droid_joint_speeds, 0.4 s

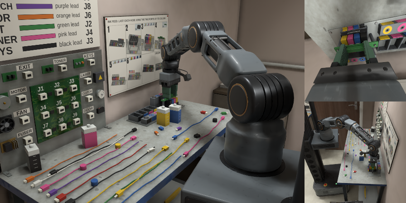R joints 48 62 51 0 67 -38, 477 -457 926, 0 0 -100, 17 98 0, 43. Torso joints 530. Base. Camera 4 690 1301, 42 -85 -32, -90 -44 0

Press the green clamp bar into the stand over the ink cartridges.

[0.00, 0.00, 0.00, 0.00, -0.01, 0.00, 0.40, 0.000, 0.000, 0.000, 0.000]
